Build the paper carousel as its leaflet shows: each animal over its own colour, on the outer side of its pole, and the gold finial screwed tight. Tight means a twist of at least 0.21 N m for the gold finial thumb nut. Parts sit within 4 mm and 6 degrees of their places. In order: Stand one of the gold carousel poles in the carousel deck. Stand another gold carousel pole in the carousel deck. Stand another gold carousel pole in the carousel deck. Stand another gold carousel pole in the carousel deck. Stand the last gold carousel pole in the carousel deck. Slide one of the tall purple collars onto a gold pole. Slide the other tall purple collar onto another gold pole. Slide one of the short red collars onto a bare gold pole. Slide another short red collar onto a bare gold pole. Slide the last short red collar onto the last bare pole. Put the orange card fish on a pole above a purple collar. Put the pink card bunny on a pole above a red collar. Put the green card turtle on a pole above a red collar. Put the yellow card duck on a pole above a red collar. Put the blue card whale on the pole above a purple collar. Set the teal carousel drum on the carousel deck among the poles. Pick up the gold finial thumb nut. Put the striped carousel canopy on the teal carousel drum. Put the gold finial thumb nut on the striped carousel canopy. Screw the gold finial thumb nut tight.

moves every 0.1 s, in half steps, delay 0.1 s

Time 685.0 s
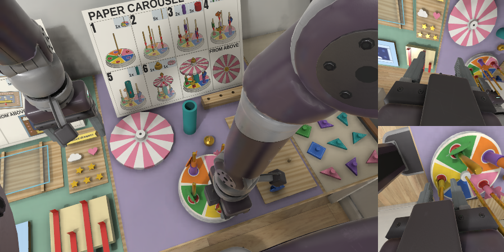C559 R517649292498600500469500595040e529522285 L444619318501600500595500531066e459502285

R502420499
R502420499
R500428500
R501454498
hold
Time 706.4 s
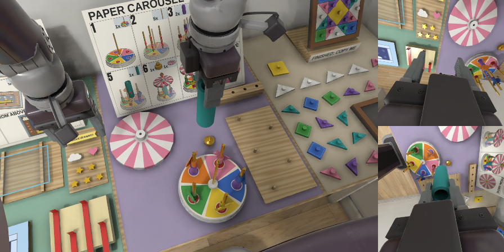C559 R508598324499600501469499595035e541489290 L444618318501600500595500531066e459501285

R526498428
R525498434
R523502442
R516508457
R512512470
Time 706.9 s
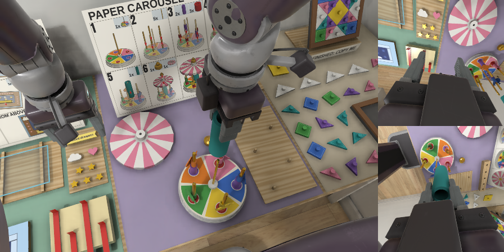C559 R513598309500600501469499595035e544485282 L444618318500600500595500531066e459501285

R506508485
R504502493
hold
hold
R499504496
R493512494
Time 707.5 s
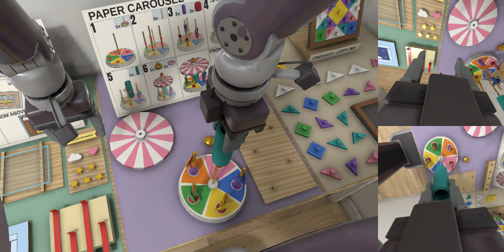C559 R513600307500600500469500595035e544485281 L444618318500600500595500531066e459501285

R493522494
R495530496
R499534496
R501532498
R503534497500500500500
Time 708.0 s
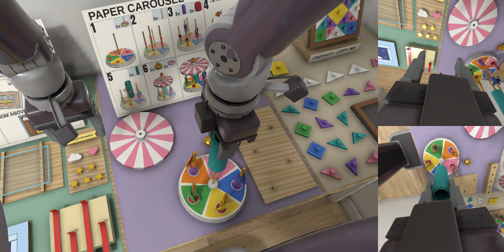C559 R512607306500600500469500595035e539491284 L444619318500600500595500531066e459501285

R502534499
R502534501
R502534501
R502534499
R501532498
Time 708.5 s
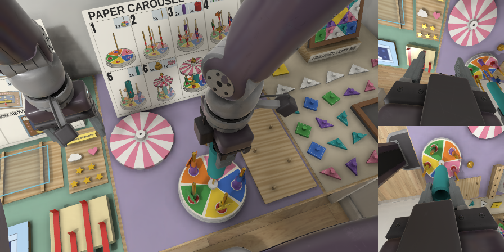C559 R512617306500600500469501595035e535497287 L444618318500600500595500531066e459501285

R501532498
R502532499
R503532497
R503532497
R502532499
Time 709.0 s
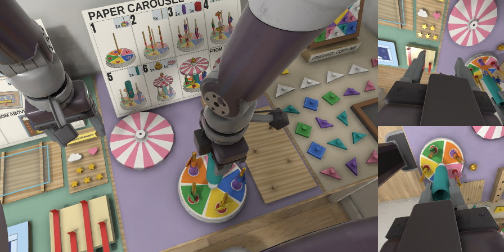C559 R512626306500600500469500595035e532504290 L444618318500600500595500531066e459501285

R502534499
R502530499
R502526499
R502518499
R502514499
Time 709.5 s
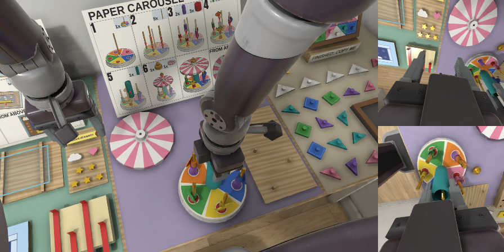C559 R512633306500600500469500595035e529510292 L444618318500600500595500531066e459501285

hold
hold
hold
hold
R502500501
R504500501
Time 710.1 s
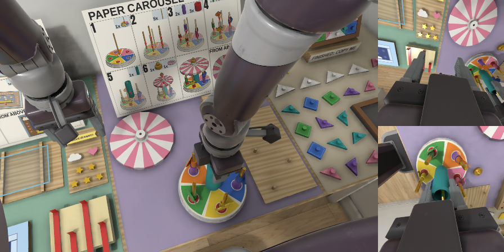C559 R512636306500600500469500595035e529512292 L444618318500600500595500531066e459501285

R504502501
R504502501
R504504501
R502504501
R501504498
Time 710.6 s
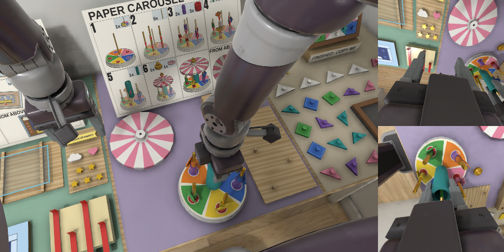C559 R512637307500600500469500595035e529513293 L444618318500600500595500531066e459501285

R501504496
R503506497
R502506499
R502506499
R501506498
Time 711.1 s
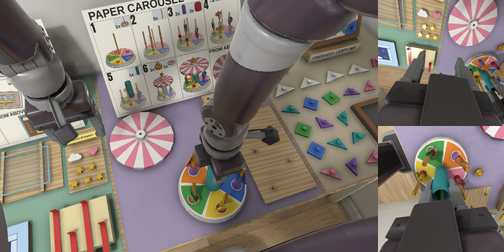C559 R512639306500600500469500595035e528515293 L444618318500600500595500531066e459501285

R501506498
R501504498
R502504499
R502498499
hold
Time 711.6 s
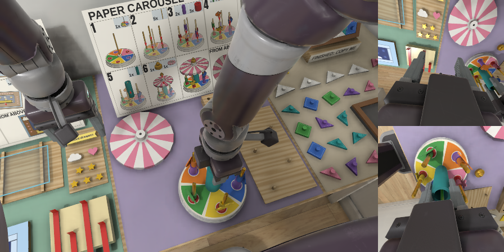C559 R512639306500600500469500595035e528515294 L444618318500600500595500531066e459501285

hold
hold
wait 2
R501498498500500500519
hold
hold
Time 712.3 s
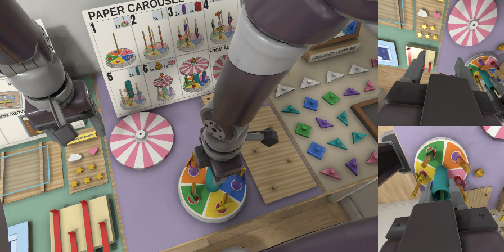C559 R512639306500600500469500595053e528515293 L444618318500600500595500531066e459501285

hold
R502478499
R501438498
R501408498
R502402499
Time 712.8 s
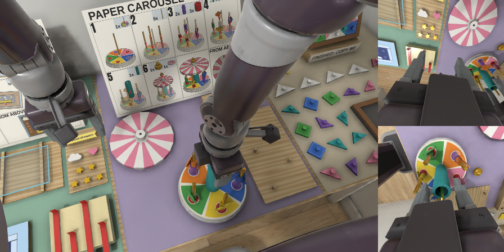C559 R512634306500600500469500595054e529510292 L444619318501600500595500531066e459501285

R502426499
R502462501
hold
hold
hold
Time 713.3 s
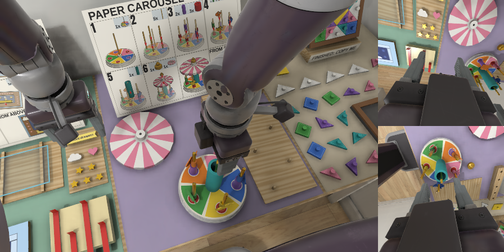C559 R512619307500600500469500595054e535498288 L444619318500600500595500531066e459501285

R503500513
R503500532500500500504
R503500555
R503500571
R501502579
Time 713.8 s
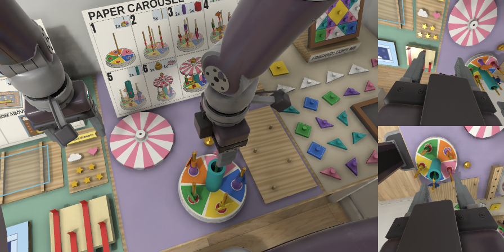C559 R512619315500600499469501595058e536501294 L444618318500600500595500531066e459501285

R502502582
R503502580
R502506575502500501503
R501530556
R499556533502500501495
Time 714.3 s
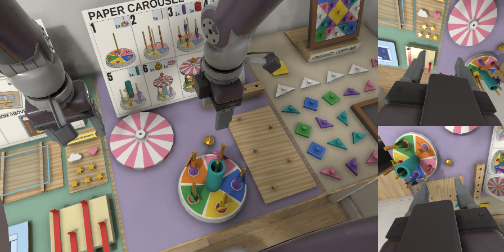C559 R512620334500600499469501595061e537506303 L444618318500600500595500531066e459501285

R497572518
R499578510
R501580502
R504580499
R505572495
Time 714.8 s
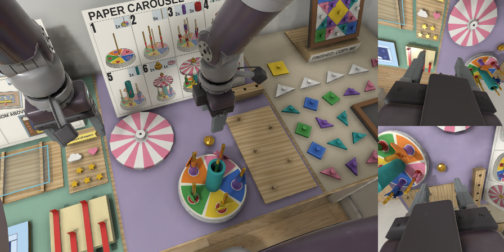C559 R512639340500600499469501595056e534522310 L444618318500600500595500531066e459501285

R504562495
R504548495
R503534497
R501518496
R501504498
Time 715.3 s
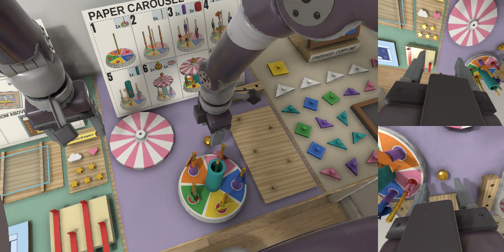C559 R512654339500600499469501595056e533535312 L444618318500600500595500531066e459501285

hold
hold
hold
R500502500500502500503
R498508501500506500492
R498514501500510500500
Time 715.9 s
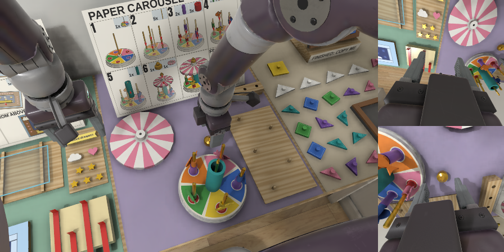C559 R512656339500600499471501596055e532537312 L444618318500600500595500531066e459501285

R497516503502512501491
R499524502500512500500
R499528502500508500500
R502532501
R499532502
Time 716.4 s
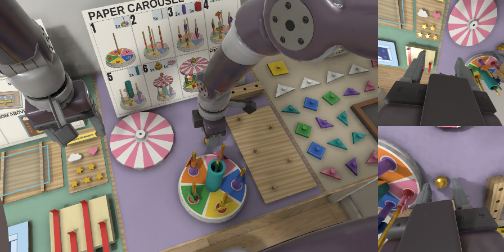C559 R511662340500600499479501598046e532544313 L444618318500600500595500531066e459501285

R502526501
R502518499
hold
hold
hold
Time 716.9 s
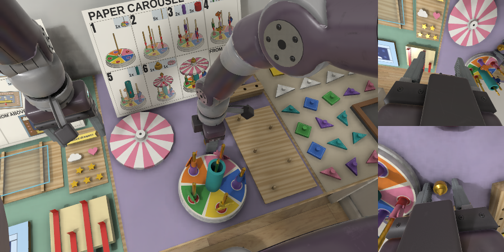C559 R511667340500600500479501598046e532549313 L444618318500600500595500531066e459501285

hold
R501498498500502500460
R501498498500502500460
R502498499500500500460
R502498499500498500490
R502498499502500501490
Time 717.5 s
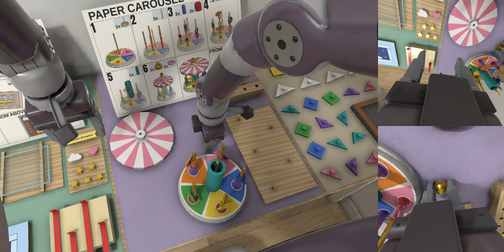C559 R511667340500600499479501598028e532549313 L444618318500600500595500531066e459501285

R502498499502500501490
hold
hold
hold
hold
R501484498 L507500504500500500503
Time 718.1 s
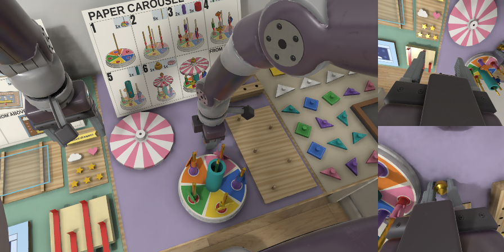C559 R511667340500600500479500598028e532548313 L444618318500600500595500531066e459501285

R501468498 L512504510500500500497
R502448501 L518508517
R502434501 L520510524
R504426499498500499500 L523510527
R507426498 L523510527502500501495
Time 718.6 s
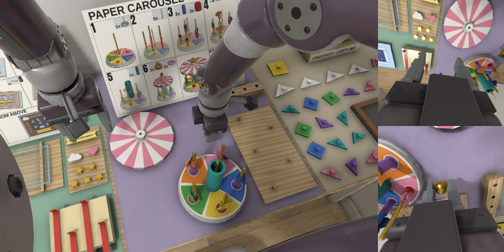C559 R511653340500600501479499598028e532535312 L448621323500600499595500531063e461504289

R513428497498498499500 L523510527
R521432498498494499500 L523508529
R535442500498488499500 L525510528500500500500
R548450501500484500500 L525510528500500500496
R553454502500482500500 L525512528
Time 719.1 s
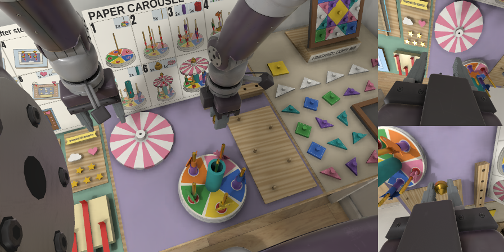C559 R517638341500600500473500596028e536522311 L453624330500600499595500531054e465508292

R553454504498482499500 L523510527
R552454506499482498500 L522510527
R553454504501482498500 L522512527502500501496
R554458501501478498500 L522514527
R552464498498474499500 L521516522
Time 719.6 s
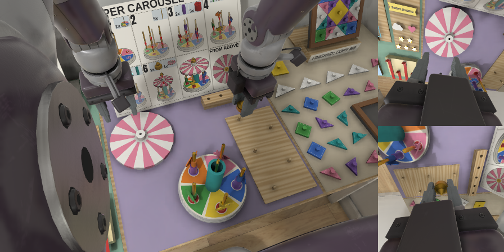C559 R532626342499600500455499589028e548508310 L459628338500600500595500532050e469515297

R545476494498468499500 L518522517
R540484492501464498500 L513530512
R536490491501464498500 L510536507
R534492489500464500500 L510536503
R534492489500464500500 L508534500
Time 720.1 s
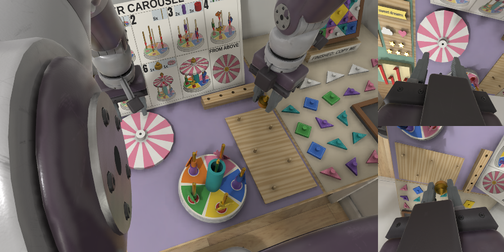C559 R542622340500600500430500571028e554503309 L463636342500600500595500532050e471524300

R534490491500464500500 L506534500
R534490491501464498500 L505536497
R534490491501464498500 L503536497
R534490491500464500500 L501536498
R532490490500464500500 L500536500
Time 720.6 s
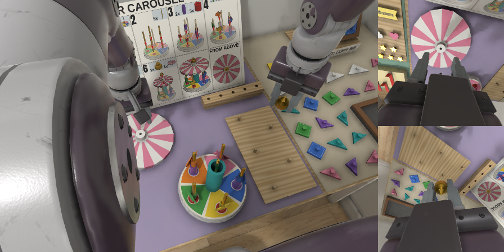C559 R550620339500600500412500547028e559501308 L464645342500600500595500531050e472530302

R530492490498468499500 L501532498
R526494491500472500500 L501528498
R521494491500478500500 L500522500
R517494492501484498500 L501516498
R509496496501492498500
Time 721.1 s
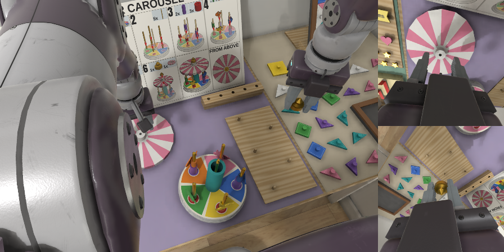C559 R557619337500600500402500522028e564498307 L464653342500600500595500531050e472539302

hold
L499498498
hold
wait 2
L501502498
L501508498
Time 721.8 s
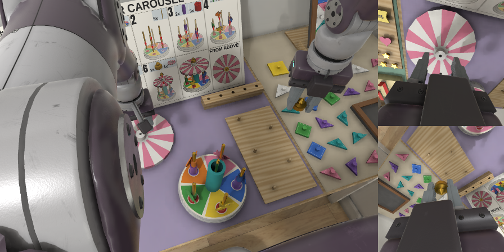C559 R557619337500600500402500521028e564498307 L464654342500600500595500531050e471539302

L501514498
L500518500
L500520500
L499520498
L499516496
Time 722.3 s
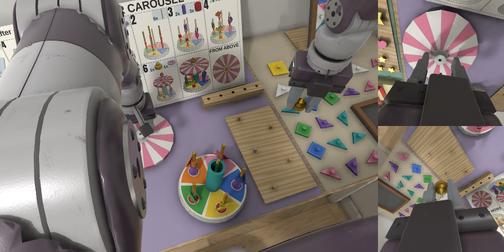C559 R557619337500600500402500521028e564498307 L464659343500600500595500531050e472544303

L499510498
hold
hold
hold
L501498498500500500460
L501498498500500500460
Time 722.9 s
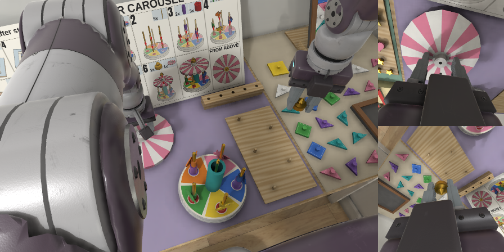C559 R557619337500600500402500521028e564498307 L464661342500600500595500531050e471546303

L501498498500500500460
L501498498500500500490
L501498498500500500490
L501498498500500500490
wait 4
L501484498
L501466498
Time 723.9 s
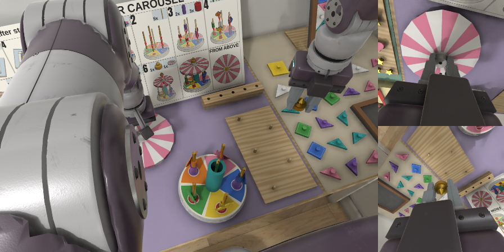C559 R557619337500600500402500521028e564498307 L464661342500600500595500532025e471546303

L501448498
L499438498
L499432498
L499430496
L501430496
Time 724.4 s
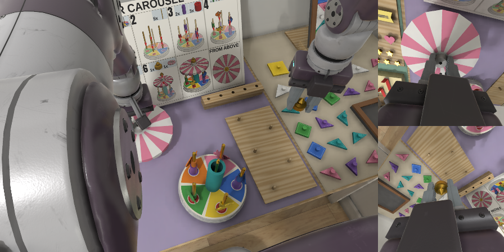C559 R557619337500600500402500521028e564498307 L464646342500600500595500531025e472531301

L501430496
L502432494
L505434491
L510436488
L512436487500502500500
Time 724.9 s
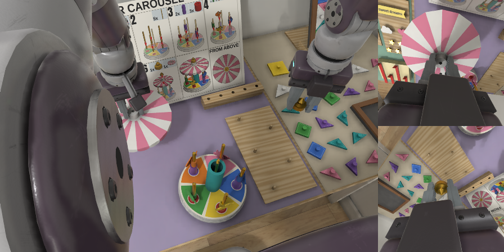C559 R557619337500600500402500521028e564498307 L465629341500600500595500532025e473515298

L514434485
L517434484
L527448478498502499500
L539464472
L551482467
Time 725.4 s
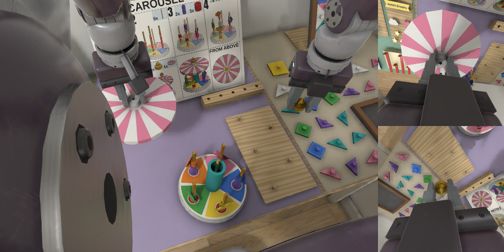C559 R557619337500600500402500521028e564498307 L470614337500600500595500530025e477502292

L556492462
L557498458
L557498458
L557498458
L555498459
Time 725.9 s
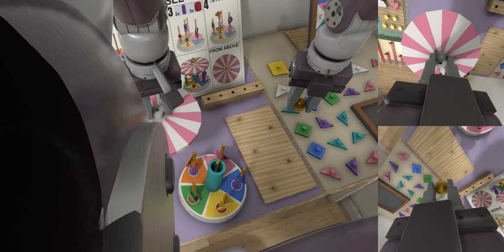C559 R557619337500600500402500521028e564498307 L485612327499600500595500530025e486497288

L555498459
L555498459
L554498461
L554498463
L554500461
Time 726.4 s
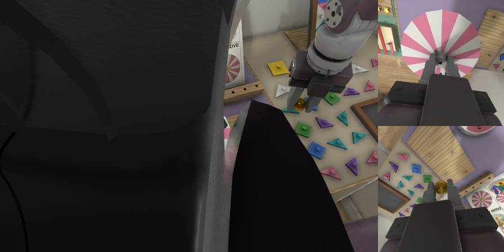C559 R557619337500600500402500521028e564498307 L499612317499600500595500530025e495493283

L553500461
L547502465501500498500
L539506472
L527514478
L514520487
